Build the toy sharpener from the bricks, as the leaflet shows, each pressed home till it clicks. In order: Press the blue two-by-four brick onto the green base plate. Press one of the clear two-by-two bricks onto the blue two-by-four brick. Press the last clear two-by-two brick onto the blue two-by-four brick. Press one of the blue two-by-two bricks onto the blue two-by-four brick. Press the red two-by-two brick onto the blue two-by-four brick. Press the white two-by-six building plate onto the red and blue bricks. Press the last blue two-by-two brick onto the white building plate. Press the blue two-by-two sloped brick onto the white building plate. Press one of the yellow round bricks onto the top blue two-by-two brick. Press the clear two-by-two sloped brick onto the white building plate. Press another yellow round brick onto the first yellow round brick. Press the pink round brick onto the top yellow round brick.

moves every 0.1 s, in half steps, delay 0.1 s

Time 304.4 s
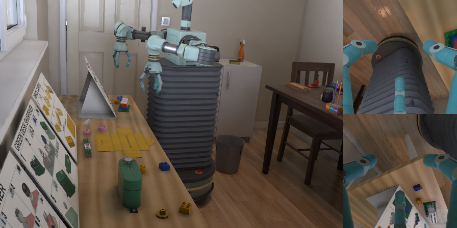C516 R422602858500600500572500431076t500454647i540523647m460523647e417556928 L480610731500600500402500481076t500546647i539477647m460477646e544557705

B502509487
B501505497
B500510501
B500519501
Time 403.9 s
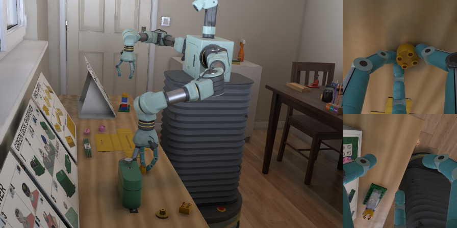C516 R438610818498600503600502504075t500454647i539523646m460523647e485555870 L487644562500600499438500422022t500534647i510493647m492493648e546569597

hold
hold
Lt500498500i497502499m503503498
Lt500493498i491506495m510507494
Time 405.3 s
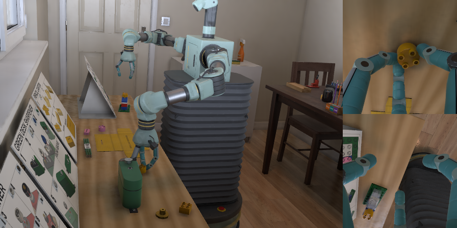C516 R438610818498600503600502504075t500454647i539523646m460523647e485555870 L487644562501600499438500422019t500535647i507494645m495494646e546569597

hold
hold
hold
L503482507i490511492m510512492
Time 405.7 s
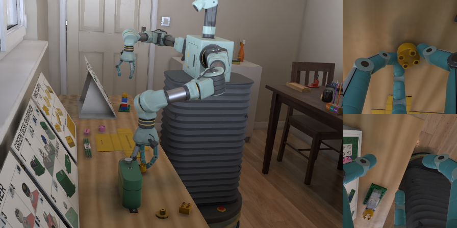C516 R438610818498600503600502504075t500454647i539523646m460523647e485555870 L487643562501600499438500422019t500536647i507495645m494495646e546568597

L504466513e509480498
L506446524
L508434534
L501430557500504500500
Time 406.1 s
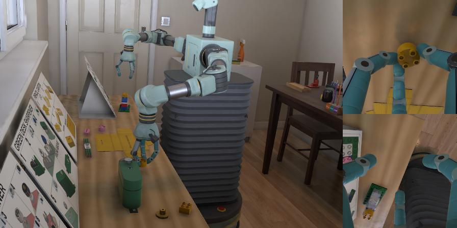C516 R438610818498600503600502504075t500454647i539523646m460523647e485555870 L487637564500600499438500422019t500536647i507495645m494495646e548565597

L494430582502506500500i491512493m509513493
L487440606502508500500
L487448620500508500500
L486454626500510500500
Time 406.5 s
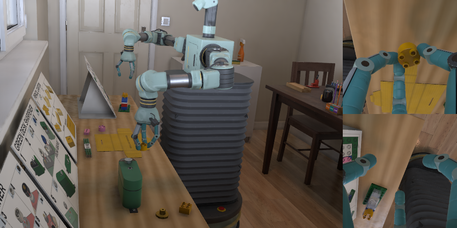C516 R438611818498600503600502504075t500454647i539523646m460523647e485555870 L486626578500600500435500424018t500536647i507496646m494496646e554561596

L485458628500510500500
L486462626502512500500
L486470626502512500500
L481480627502514500500i491511493m508512493
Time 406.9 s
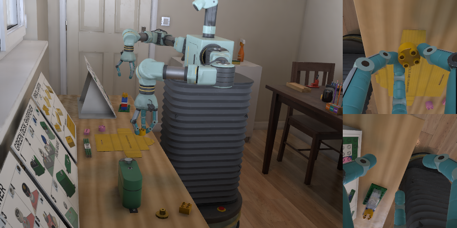C516 R438611818498600503600502504075t500454647i539523646m460523647e485555870 L483620599500600499431499428018t500536647i507496646m495496646e554560596

L477488630502516500500
L474492632502518500500
L474494632500518500500e424500514
L474492633500518500500i492511493m507513493
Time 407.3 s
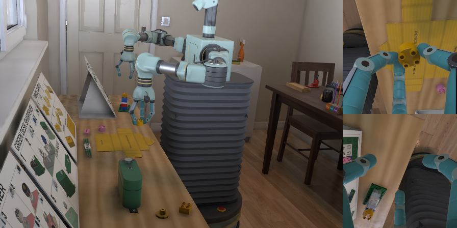C516 R438611818498600503600502504075t500454647i539523646m460523647e485555870 L478618621499600499424499435018t500536647i507496646m494496646e547560597

L473492635500518500500
L476490634502518502500
L476492632502518502500
L479492630502516502500
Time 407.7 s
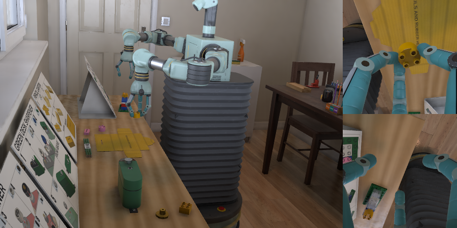C516 R438611818498600503600502504075t500454647i539523646m460523647e485555870 L473617643499600499418498443019t500537647i507496646m494496646e532560600

L477492630502516500500t500482494i493511494m506512494
L479492628500518500500
L477494626500518500500
L479494626500518500500
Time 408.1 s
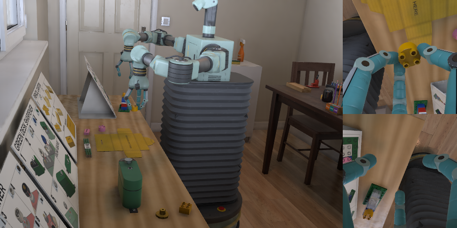C516 R438611818498600503600502504075t500454647i539523646m460523647e485555870 L469616665498600499413498451019t500537647i508496646m494496646e515561608

L481496629502518500500
L481494631502518502500
L480494633502518502500
L476494632502518502500
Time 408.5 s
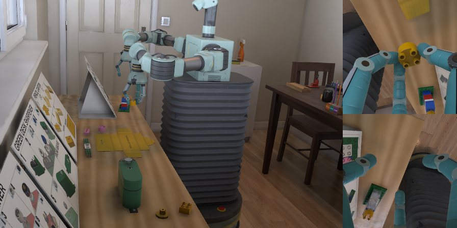C516 R438611818498600503600502504075t500454647i539523646m460523647e485555870 L465616687498600499408498461019t500537647i508496646m494496646e497562621

L474496632500518500500
L475496628500518500500
L475494626500516500500
L477494626502516502500
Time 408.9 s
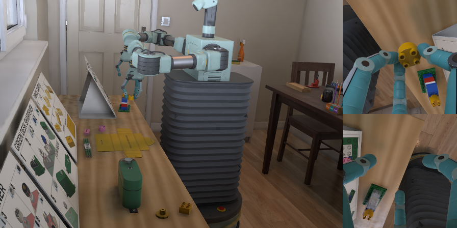C516 R438611818498600503600502504075t500454647i539523646m460523647e485555870 L460615709498600499404498471019t500536647i508496646m494496646e482562640

L477494626502516502500
L477496626502514502500
L473498625502510502500
L467502626
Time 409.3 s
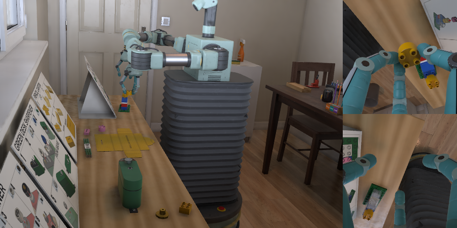C516 R438611818498600503600502504075t500454647i539523646m460523647e485555870 L456615730498600500402498479019t500536647i508496646m494496646e473561659

L464504623
L468506614
L472504601
L480504580
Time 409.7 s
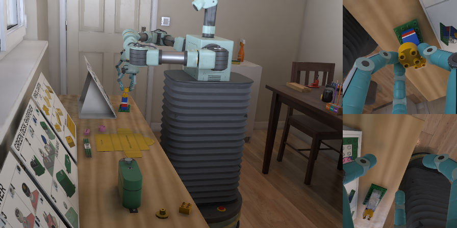C516 R438611818498600503600502504075t500454647i539523646m460523647e485555870 L449616751498600500402498480019t500536647i508496646m494496646e469560680

L485502558
L492500533
L497500516
L501498504
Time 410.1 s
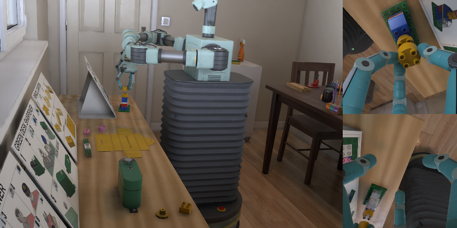C516 R438611818498600503600502504075t500454647i539523646m460523647e485555870 L446617760497600500402497480019t500536647i508496646m494496646e469560692

hold
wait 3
L503498494
L503498494500502500500
hold
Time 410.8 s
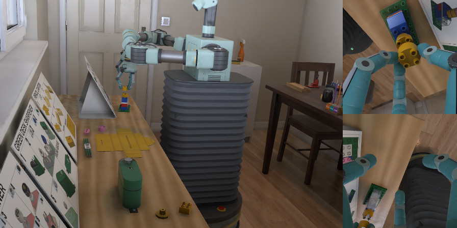C516 R438611818498600503600502504075t500454647i539523646m460523647e485555870 L446617761497600500402497480019t500536647i508496646m494496646e469560693

hold
hold
L504500499
L504502499
L506506499500498500500e501518504
